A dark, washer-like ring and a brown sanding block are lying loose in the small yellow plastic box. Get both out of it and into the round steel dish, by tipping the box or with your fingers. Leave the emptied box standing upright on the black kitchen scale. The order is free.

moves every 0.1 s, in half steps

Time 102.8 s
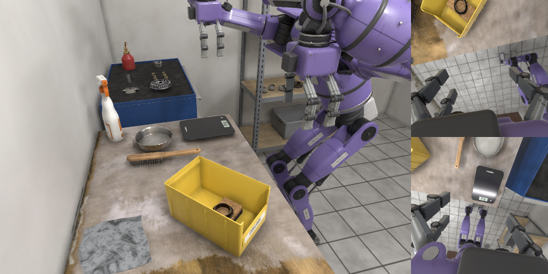C532 R502564492500600501478500598128e502540567 L557577393500600500479500598128e632554384

hold
hold
L497502497502502502500
L493506494503506503500
L488512489503510505500e498518498
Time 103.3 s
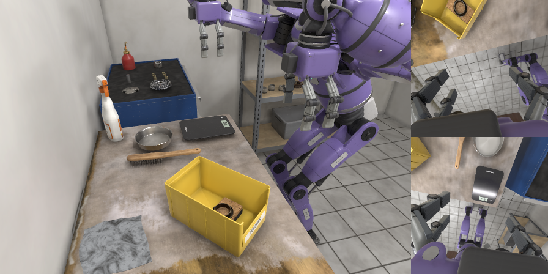C532 R503564492500600501478500598128e502540567 L557578393499600501481499598128e633554384

L483516486504514509500e495528497
L477520485506516511500e497532495
L471526483506520511500e489534495
L462530485505524513500e487538495
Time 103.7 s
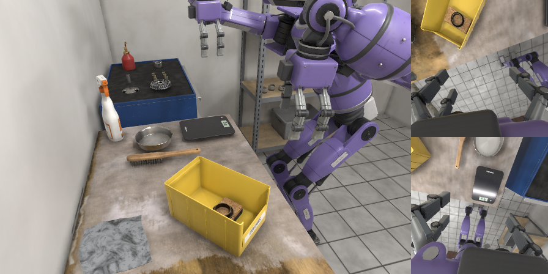C532 R503563492500600500478500598128e502539567 L551582389492600506495494600128e631561383

L458534485505526515500e485544495
Re500498498 L452532487504530517500e478544497
L449538491505530515500e470550497
L441536497504532517500e466546498
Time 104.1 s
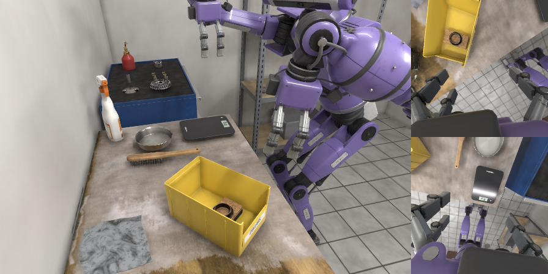C532 R503563492500600501478499598128e502539567 L541590387483598513518490598128e626570382

L438536503502534519500e463544500
L438534505500532518500e459542501
L439528509498530516500e459536501
L442526512497528514500e460530503
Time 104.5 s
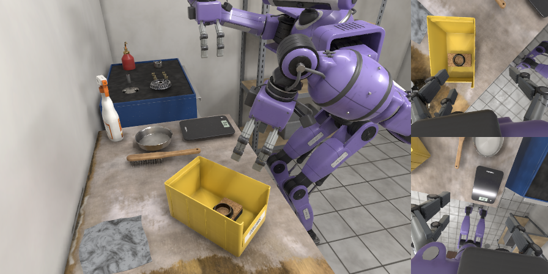C532 R502564492500600501478499598128e502540567 L527597388476595520543493590128e617579382

L448520513497526514500e464526504
L454516514497522512500e470520504
L464514513498516510500e477518503
L475506509498510508500e485512503
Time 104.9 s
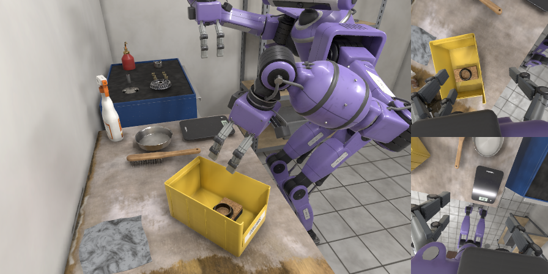C532 R502564492500600501478499598128e502540567 L516601391472593523559498581128e609583383

L489504506499506504500
L496502501
hold
hold
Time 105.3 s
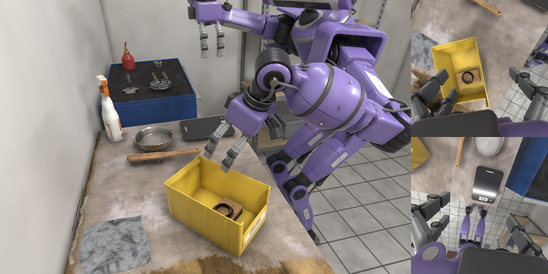C532 R502564492500600501478499598128e502540567 L515601392471593523561500579128e608584383

L500502500500498500460
L502516502500500500460
L502536502500500500460
L500560502
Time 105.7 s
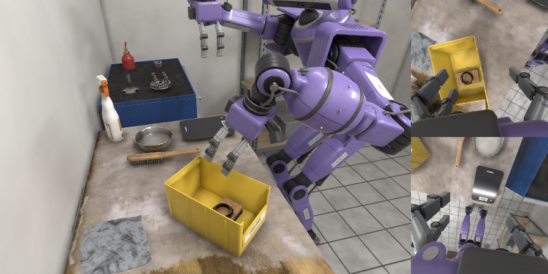C532 R503564492500600501478500598128e502540567 L515605392471593523561500579127e609586384

L498576502
L500578502500500500460
L502572500500500500460
L500554500500500500462
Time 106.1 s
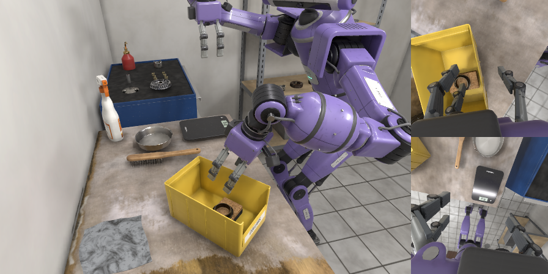C532 R502564492500600501478500598128e502540567 L515622392471593523561499579088e612594386

L498536500
L498516500
hold
hold
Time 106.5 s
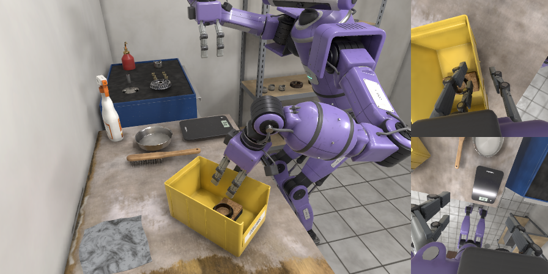C532 R502564492500600501478500598128e502540567 L515627392471593523561499579050e613596386

L502500500500500502460
L500502500500500500460
L500502500500500500460
L500498500500500500474
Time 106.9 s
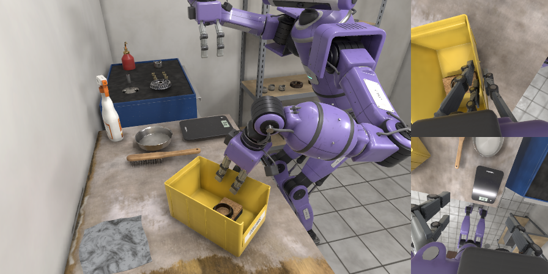C532 R502564492500600501478500598128e502540567 L515627392470593523561500579009e613597386

hold
L500500500
hold
hold
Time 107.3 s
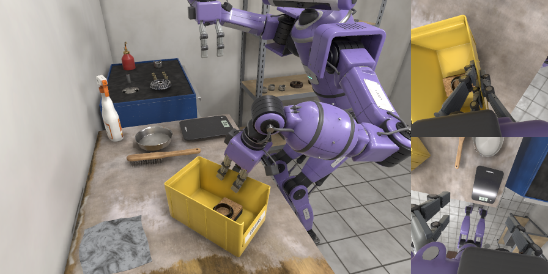C532 R502564492500600501478500598128e502540567 L515627392470593523561500579003e613597386

hold
hold
L500486498
L500468500
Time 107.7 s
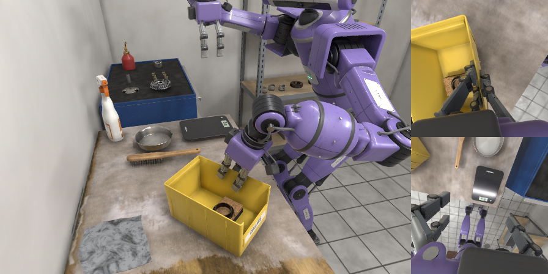C532 R502564492500600501478499598128e502540567 L515625392471593523561499579002e613596386

L500450508
L505444524498500502500
L510454547
L515474569
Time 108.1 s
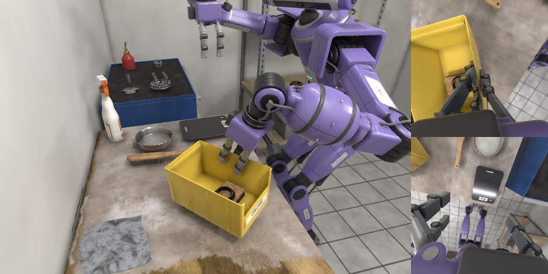C532 R502564492500600501478499598128e502540567 L516616400471593522560500580002e612592385

L518490578
L517498580
L517508573
L513516562e503524507
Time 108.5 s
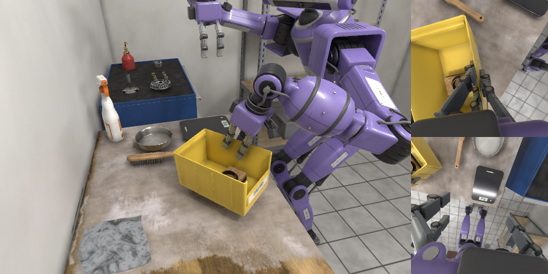C532 R502564492500600501478499598128e502540567 L520617416471593522560500580002e614594386

L509522541
L504522519
L503514507
hold
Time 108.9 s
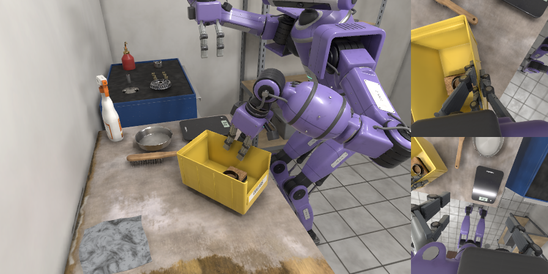C532 R502564492500600501478499598128e502540567 L521621421471593523561499579002e614598387

hold
hold
L500510500
L500524500
L502528500498500502500
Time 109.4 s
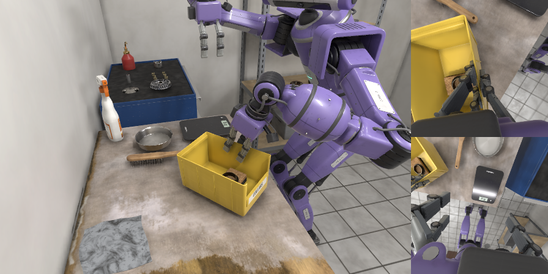C532 R502564492500600501478500598128e502540567 L521624421471593523561499579002e615599387

L502526498498500502534
L502514498
hold
hold
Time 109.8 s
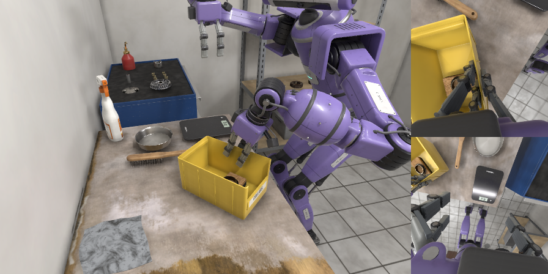C532 R503564492500600501478500598128e502540567 L521627421470593522561501579014e617601388

hold
hold
hold
hold
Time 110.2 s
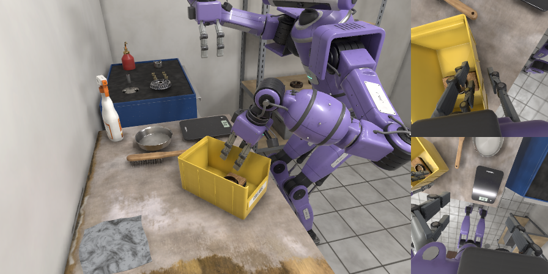C532 R502564492500600501478499598128e502540567 L521627421470593522561501579040e617601388

R506508483500506500460e504488493 L500482500
R512518464500512500460e508474483 L500458502
R517530440500520500460e511462470 L500430500
R521538423500528500500e516452454 L501412496
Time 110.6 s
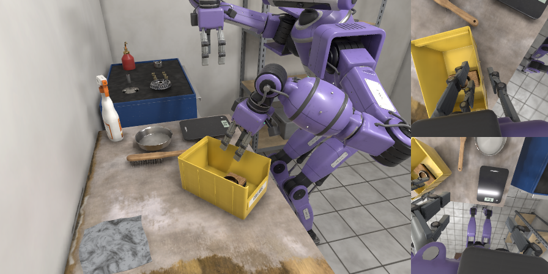C532 R505569482501600501491499600127e503535562 L521615421470593522561501579040e614596386

R525544415498532500500e520452445 L501418488
R527548414498534500460e519478434 L504434474502500498540
R528542412498534502460e515498425 L510448445502500498540e517454487
R526542410498534502460e515510421 L518464418500500500540e535460491
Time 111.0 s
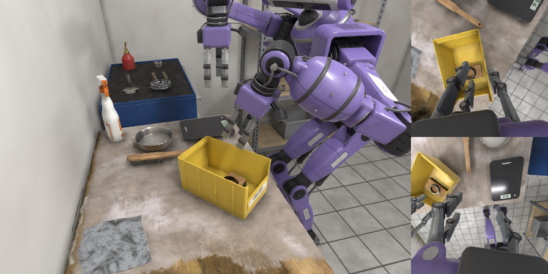C532 R511578463501600502517498599085e508529547 L523601411471593523561500580044e613586384

R528542410498534502462 L523476405500500500540e538470494
R527548414498536500500 L524486403500500500540e535474498
R523548413498536500500 L522488400498500500540e527480498
R524552411498534502500 L524492401498500500540e527472498
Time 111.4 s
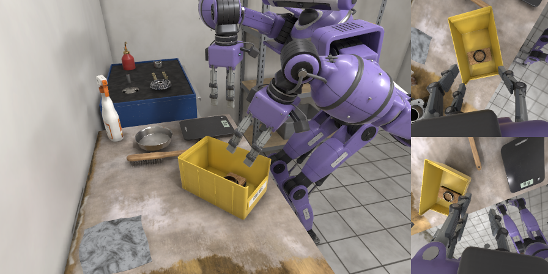C532 R517589443501600501543498590050e513532528 L528598390471593523561499579097e621581383

R527558414498534502500 L524492399500500500539e519472498
R529556416498532502500 L521486398e505474497
R525566426498522500500 L522492400e498478498
R521564435498510500500 L523492398e502460498
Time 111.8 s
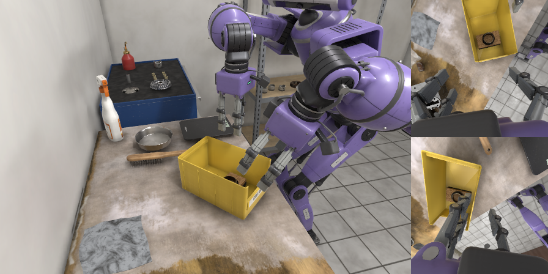C532 R523602426501600501560498580050e521540511 L533595367470592524561499579128e623575382

R513552458 L521488398e497446497
R509542479 L521490398
R502522492 L517490403
L516488411
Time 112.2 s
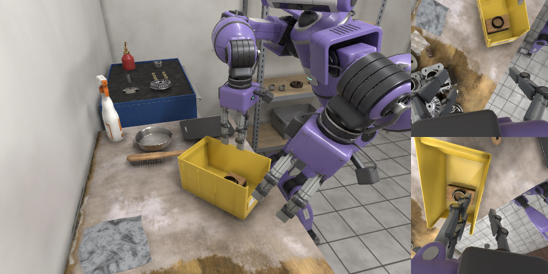C532 R524609421501600501560499580050e525546505 L538593345470592524561499579128e619564382

R500502500 L516494430
L511496451
L506500475
hold
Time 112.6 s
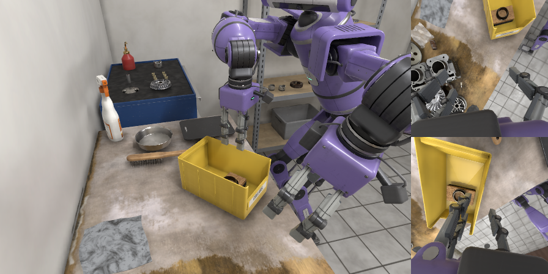C532 R524610421501600500560499580050e525546505 L540592336470592524561499579128e614557382

hold
hold
hold
R498522500
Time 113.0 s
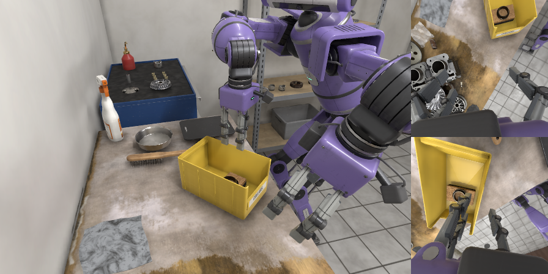C532 R524610421501600500560499580050e525546505 L540592336470593523561500579128e614557382

R498544500500502500500
R498562500
R496568499
R498562500
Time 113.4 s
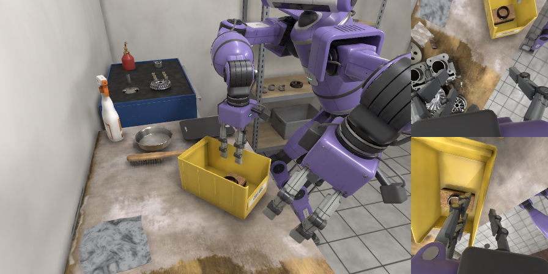C532 R523624421501600501561499579050e524553504 L540592336470593523561500579128e614557382

R500544500
R500522500
hold
hold
R500498500500500500460
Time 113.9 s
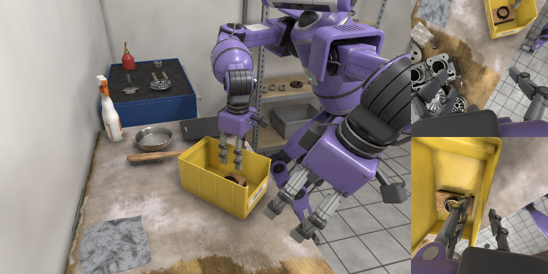C532 R523628421501600500561499579050e524556504 L540592336470593523561500579128e614557382

R500500500500500500460
R500500500500500500460
hold
R500500500500500500460
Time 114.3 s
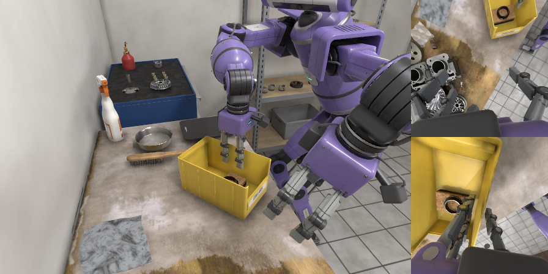C532 R523628421501600500561499579022e524556504 L540592336470593523561500579128e614557382

R500500500500500500469
hold
hold
hold
hold
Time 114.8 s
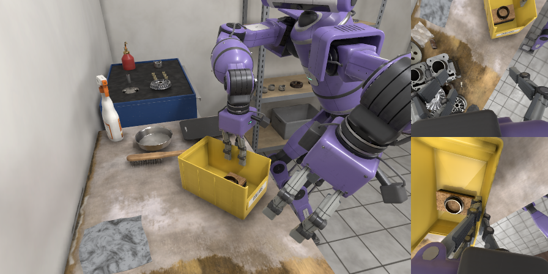C532 R523628421501600500561500579002e523556504 L540592336470593523561500579128e614557382

R500482502
R498462502
R498436502500502500500
R500422508498504502500
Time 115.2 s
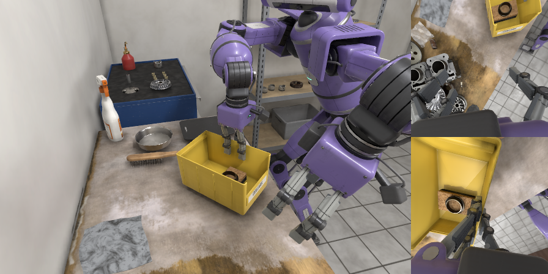C532 R523621421502600501561498579002e524552504 L540592336470593523561500579128e614557382

R494428538498512502500
R489450569498520502500
R485476595498524500500
R486492608500526498500
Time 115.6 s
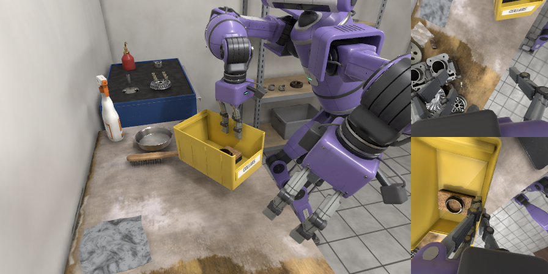C532 R521610435501600499571500570002e515543519 L540592336470593523561500579128e614557382

R486500610500528498500e453476602
R486502608500528500500e461478602
R484502609502528500500e467486603
R484500611502528500500e475486605
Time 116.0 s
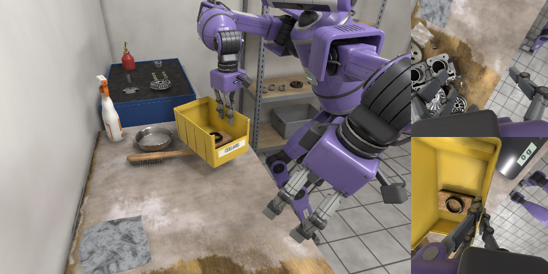C532 R518610458501600499585499553002e506539542 L540592336470593523561500579128e614557382

R484500611500528500500e481490606
R484498609500526500500e488488608
R482498607500526500500e497488606
R485502605502526500500e502494603
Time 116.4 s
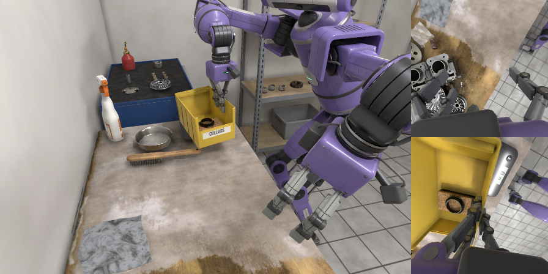C532 R514610482501600499594499534002e503537566 L540592336470593523561500579128e614558382

R485510597502522500500e505500595
R485520585500518502500e508506584
R491528557e506510555
R495526530e503510523
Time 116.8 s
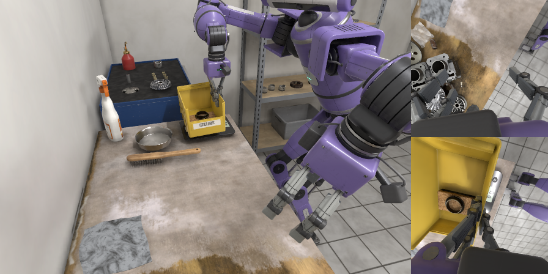C532 R512615500501600498598499522002e504539584 L540592337470593523561500579128e614557382

R498516510502500500500e499508506
hold
R500498500
hold
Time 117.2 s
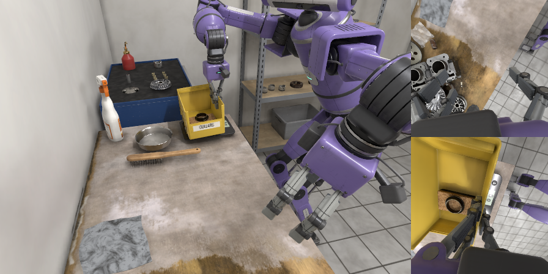C532 R511617501502600500598498521002e504540585 L540592336470593523561500579128e614557382

R500498500499500504500
R500506498
R500516498
R500518500
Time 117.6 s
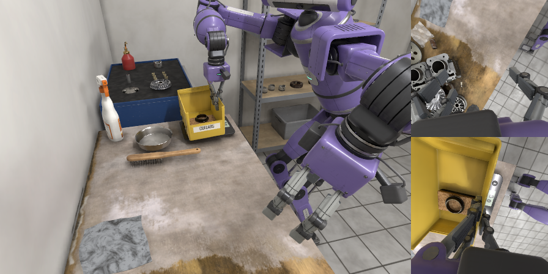C532 R511619501501600499598499522002e504541584 L540592336470593523561500579128e614557382

R500516502
R502514502
R502514500500500500534
R502510500500500500500
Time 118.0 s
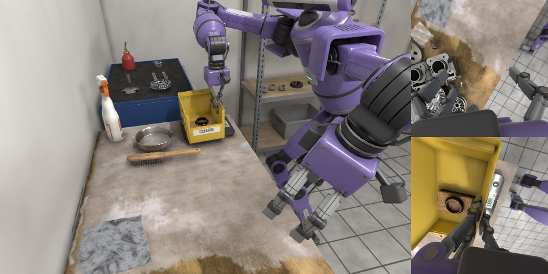C532 R512623501501600499598499521002e503543584 L540592336470593523561500579128e614557382

hold
hold
hold
hold
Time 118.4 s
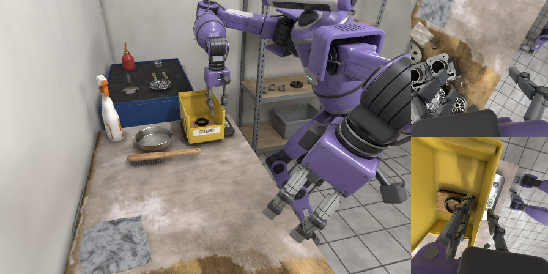C532 R512623502501600499598499521040e503543584 L540592336470593523561500579128e614557382

hold
hold
R500482500
R500460500
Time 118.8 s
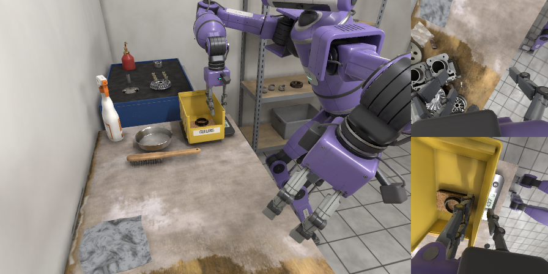C532 R512622502501600499598499521040e503543584 L540592336470593523561500579128e614557382

R500436498e511462505
R499422496500500500532e514456503
R487434493e511468498
R470456489
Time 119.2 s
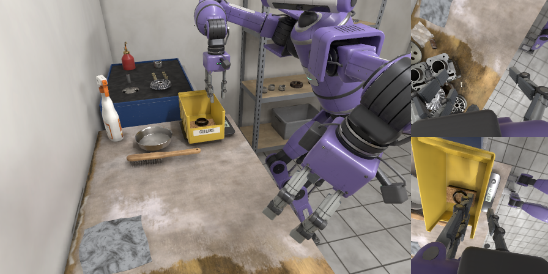C532 R510607501500600499598500521040e506535585 L540592336470593523561500579128e614558382

R446480478500502498500 L498500500
R429496468
R438504474502502500500
R457504482
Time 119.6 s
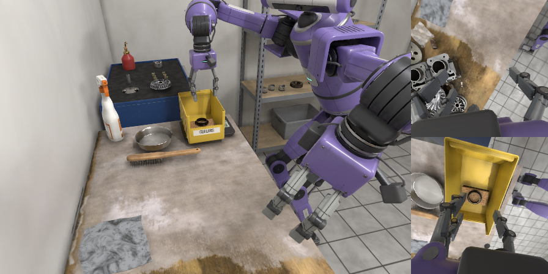C532 R497605495502600500598498520072e504536580 L540592336470593523561500579128e613558382

R479502491
hold
hold
hold
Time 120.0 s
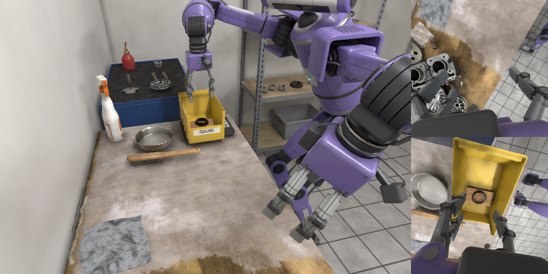C532 R495605494501600500598499520072e504537578 L540592336470593523561500579128e613558382

R498522498e498500500
R498546498
R497572495
R497590497
